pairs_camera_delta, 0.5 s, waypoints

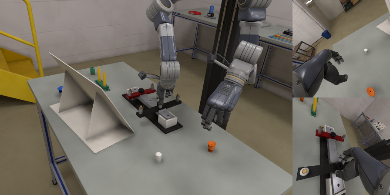R 64 23 1075, -5 87 50, 2 -50 87, 27, tips 15 23 124, 24 66 125, 6 64 126, -10 41 66, -21 39 60. L 213 79 767, -5 86 50, 68 -34 65, 44, tips 15 -17 124, 23 -76 126, 6 -76 125, -10 -40 66, -21 -39 59. Base. Camera 635, 5 -87 -50

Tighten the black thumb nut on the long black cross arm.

R: position x=-1 y=+0 z=+0 rotation rx=-2.0 ry=+33.4 rz=+19.2 grip=-17 thumb thumb_x=+0 thumb_y=+5 thumb_z=-1 index index_x=-1 index_y=-4 index_z=-1 middle middle_x=+0 middle_y=-3 middle_z=-1 ring ring_x=+0 ring_y=+0 ring_z=-1 little little_x=+0 little_y=+0 little_z=+0 | L: position x=+0 y=+0 z=+0 grip=+1 thumb thumb_x=+0 thumb_y=-1 thumb_z=+0 index index_x=+0 index_y=+0 index_z=+0 middle middle_x=+0 middle_y=-1 middle_z=+0 ring ring_x=+0 ring_y=+0 ring_z=+0 little little_x=+0 little_y=+0 little_z=-1 | base forward=+0 left=+0 turn_left=+0.0
